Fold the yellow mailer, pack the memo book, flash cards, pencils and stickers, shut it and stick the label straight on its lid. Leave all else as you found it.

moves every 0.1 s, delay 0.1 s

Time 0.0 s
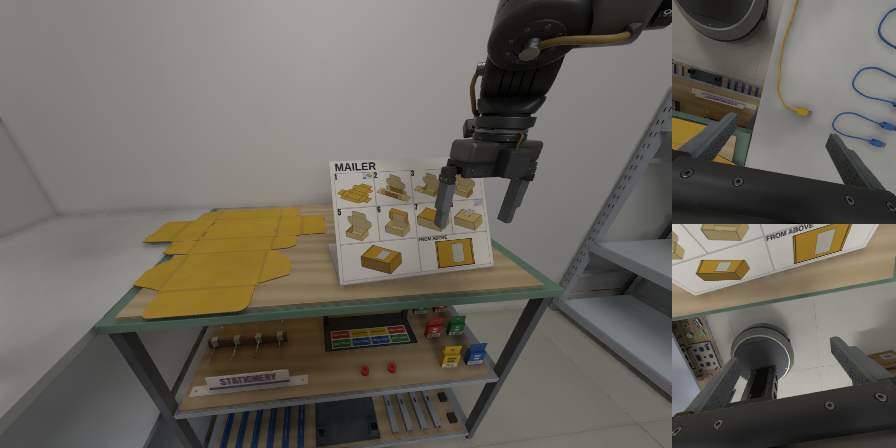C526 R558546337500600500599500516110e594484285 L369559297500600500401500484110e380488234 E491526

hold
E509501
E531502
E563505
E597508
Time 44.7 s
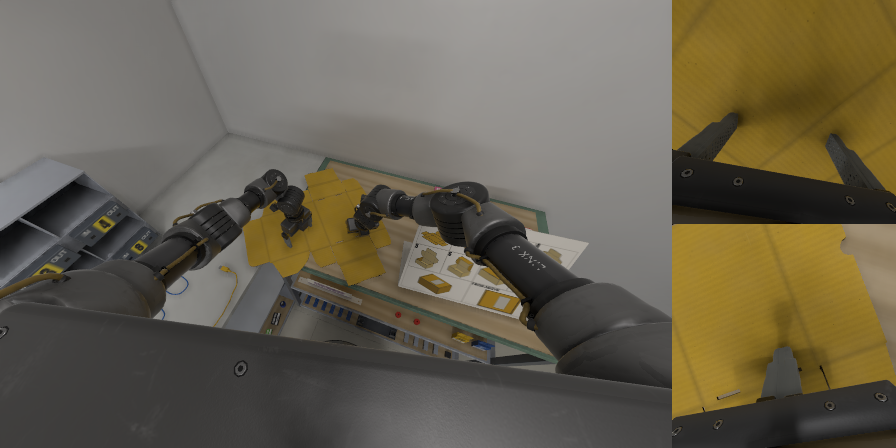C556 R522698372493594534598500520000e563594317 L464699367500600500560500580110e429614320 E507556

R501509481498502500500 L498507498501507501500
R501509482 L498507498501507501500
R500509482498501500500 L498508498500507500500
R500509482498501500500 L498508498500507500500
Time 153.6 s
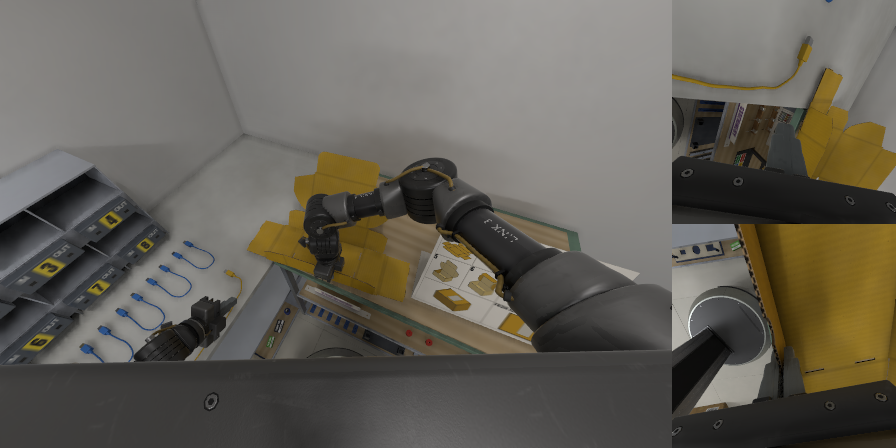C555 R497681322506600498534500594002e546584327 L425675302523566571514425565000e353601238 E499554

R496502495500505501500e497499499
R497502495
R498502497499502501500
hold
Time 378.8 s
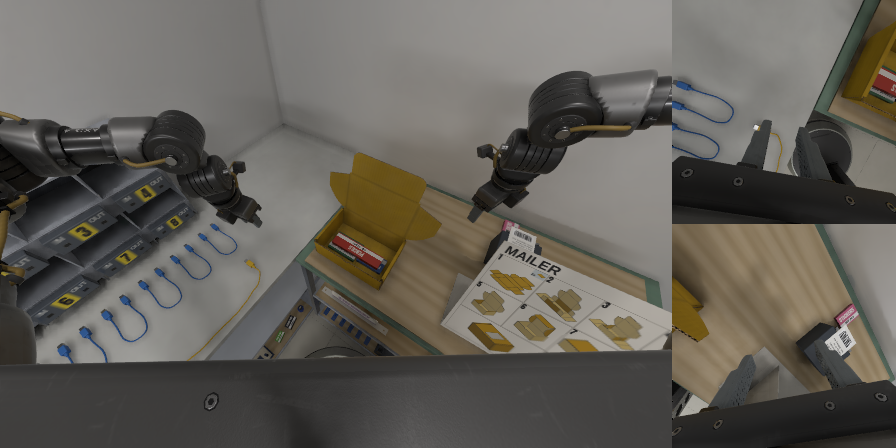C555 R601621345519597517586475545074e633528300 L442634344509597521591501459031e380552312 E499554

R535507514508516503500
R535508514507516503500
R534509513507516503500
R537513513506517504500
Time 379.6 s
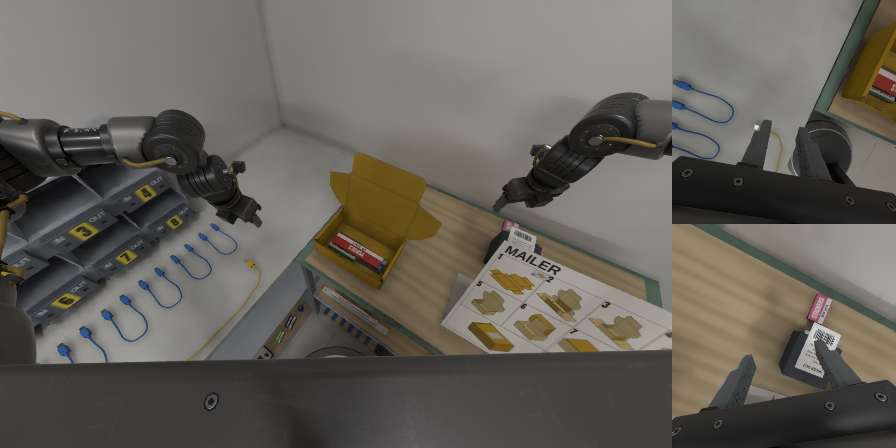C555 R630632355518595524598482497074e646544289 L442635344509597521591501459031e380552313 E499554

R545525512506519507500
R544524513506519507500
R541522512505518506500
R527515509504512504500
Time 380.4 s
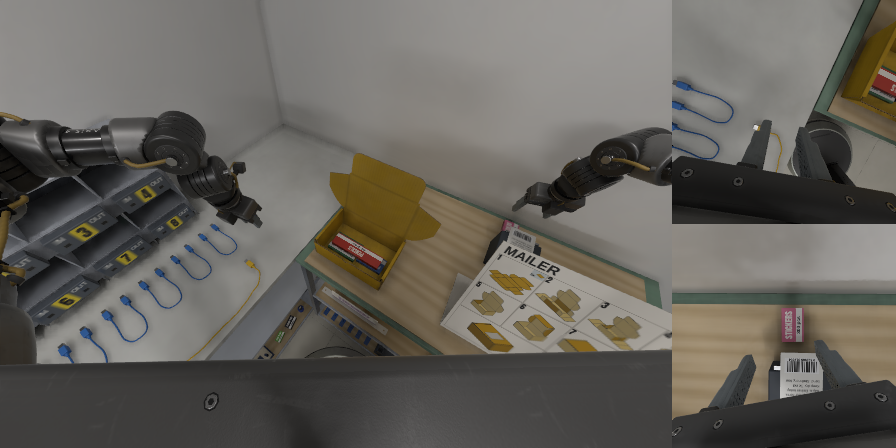C555 R653644362516595527593495464074e647552287 L442635344509597521591501459031e380552313 E499554

hold
hold
R499501501
hold
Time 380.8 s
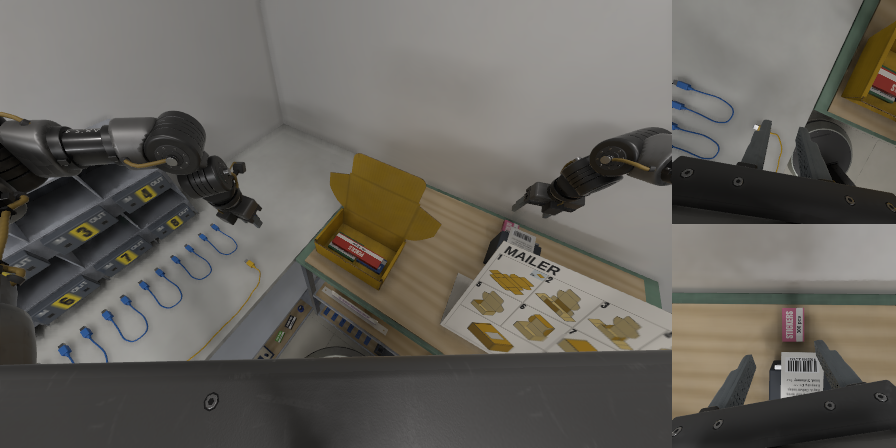C555 R653644362516595527593495464074e647552288 L442635344509597521591501459031e380552313 E499554

hold
hold
hold
R506509502499503502500
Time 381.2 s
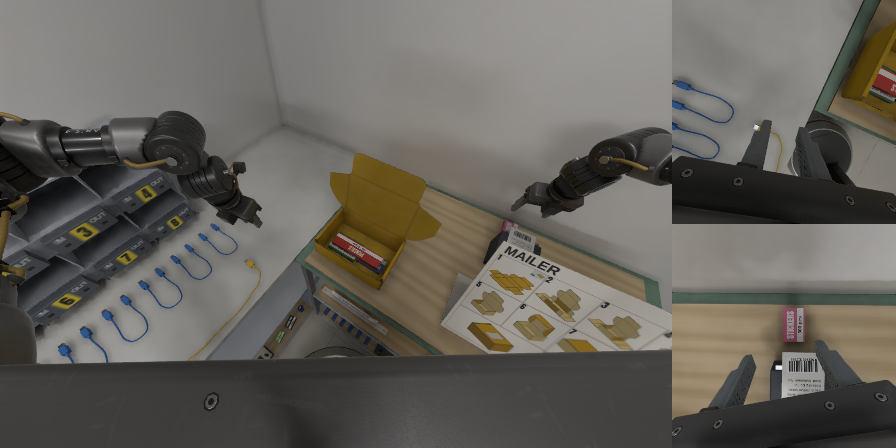C555 R653645362516595527593495464074e647552288 L442635344509597521591501459031e380552313 E499554

R512518504499506503500
R516525506498507504500
R515525507498507504500
R515524507498507504500
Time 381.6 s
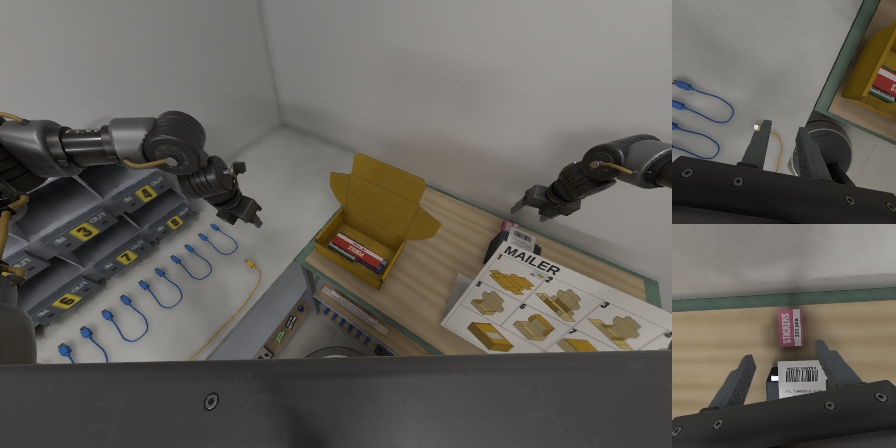C555 R658653364513596524590498456074e643557293 L442635344509597521591501459031e380552313 E499554

R514522506499507503500
R510514504499505502500
R505506501
hold
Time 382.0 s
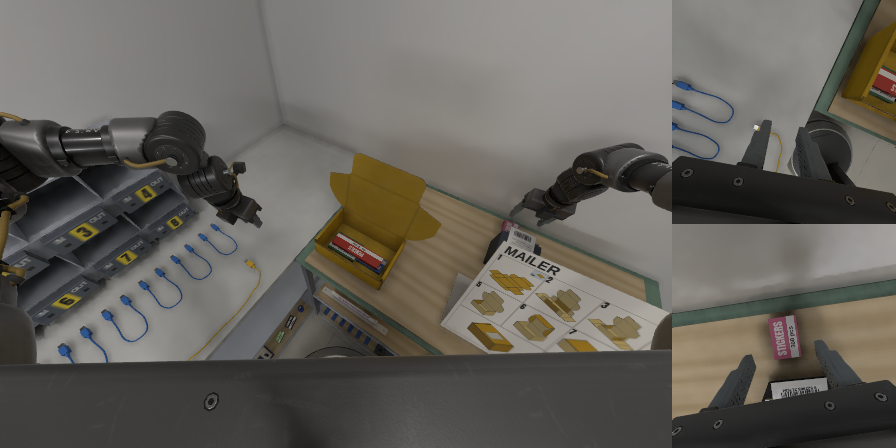C555 R662659366511597521587501450074e639562298 L442635344509597521591501459031e380552312 E499554

hold
hold
R500500500
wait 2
R501500500
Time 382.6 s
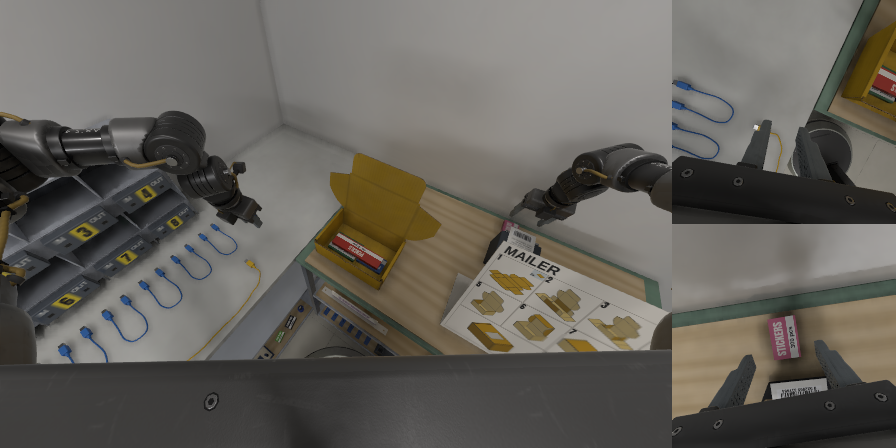C555 R662659366512597521587501450074e639562298 L442635344509597521591501459031e380552313 E499554

hold
hold
hold
R499510502499502501500
R500521504498504501500
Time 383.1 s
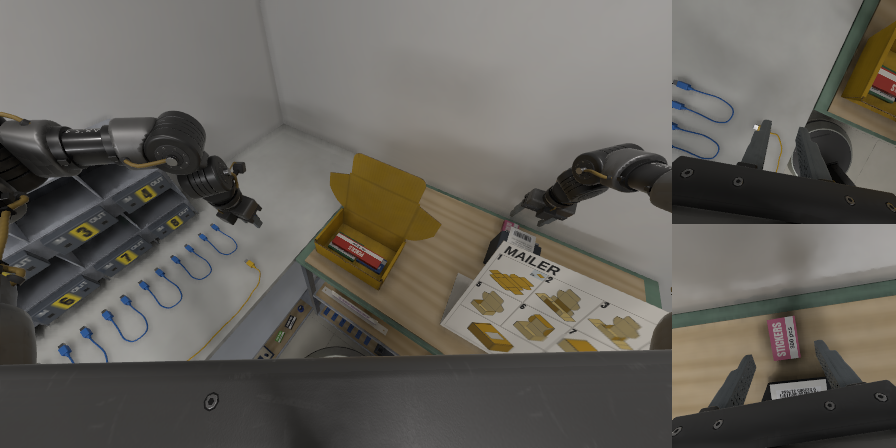C555 R662659366512597521587501450074e639563299 L442635344509597521591501459031e380552313 E499554

R500529506497505501500
R501529507497505501503
R500525505498503501500
R500520502499501501496e483519511
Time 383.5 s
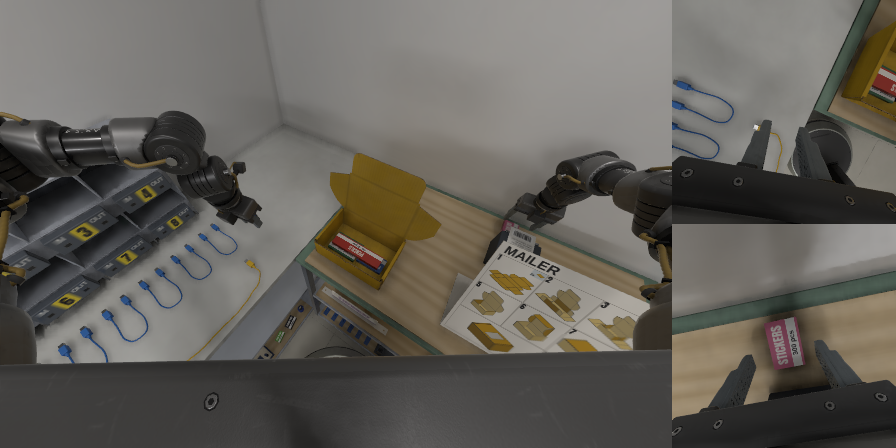C555 R662670368511598517583500445074e629574307 L442635344509597521591501459031e380552312 E499554

R500517499499501501500
R499516499499501501490
R499517499
R500516500
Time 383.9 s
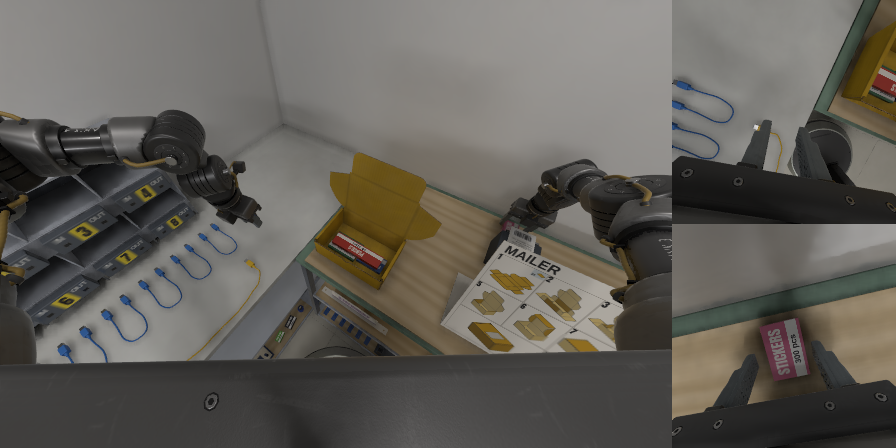C554 R662675368510598515583501444066e625579310 L442634344509597521591501459031e380552313 E499554

R500510500
hold
R500500500500500500500
hold
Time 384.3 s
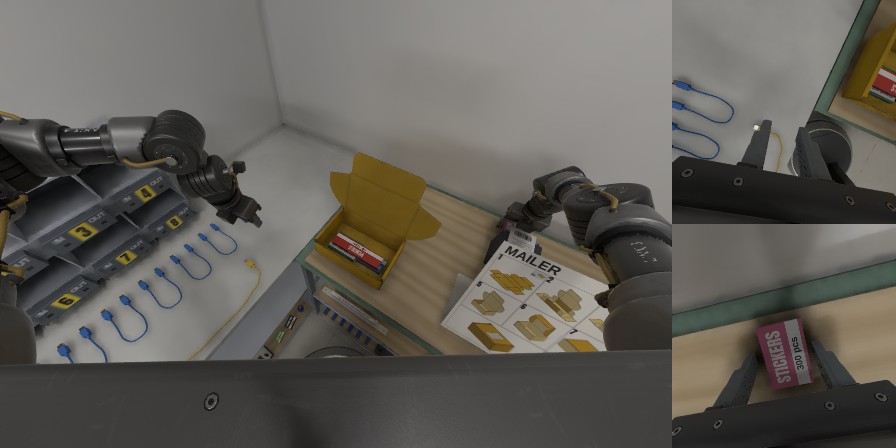C555 R662680368510598515583501444066e621584310 L442634344509597521591501459031e380552312 E499554

R500500500
hold
R500499500500500500495
hold
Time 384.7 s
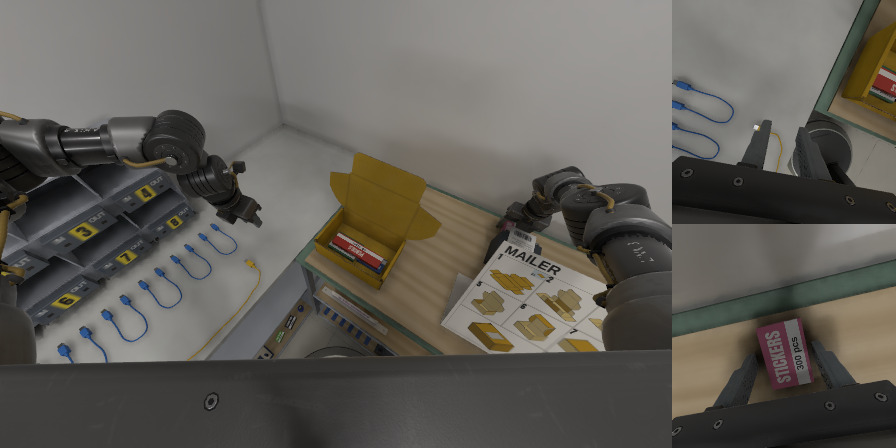C555 R662680368510598515583500444066e620584311 L442634344509597521591501459031e380552312 E499554

R500500499
R500500499500500500495
hold
R500500500500500500495
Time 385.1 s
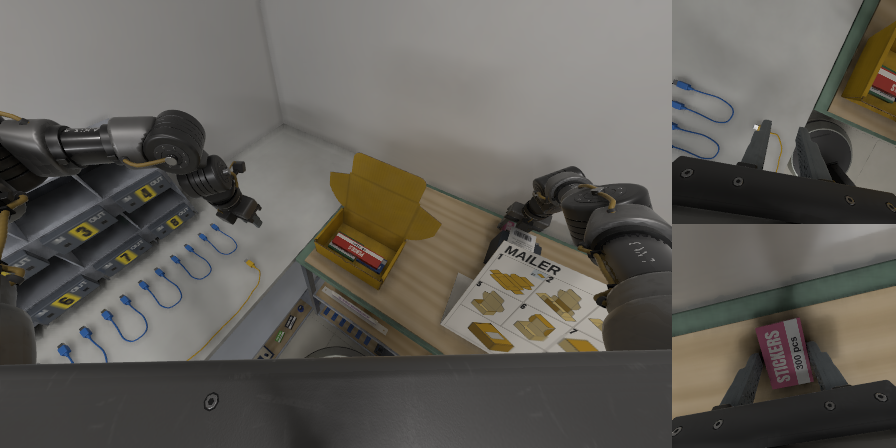C555 R662680368510598515583500444056e621584310 L442634344509597521591501459031e380552313 E499554

R500500500
R500500500500500500495
hold
R500500500500500500495
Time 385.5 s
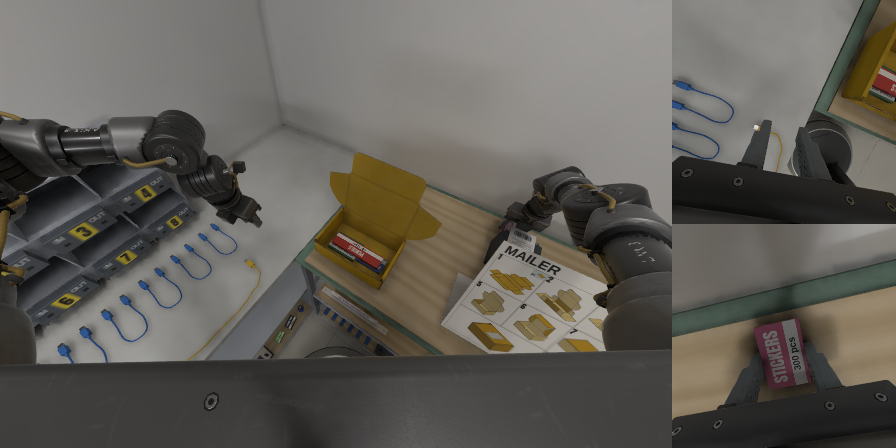C555 R662680368509598515583501444049e620584311 L442634344509597521591501459031e380552313 E499554

hold
hold
R500490501501500499500
R501480503
R502472504502500499500
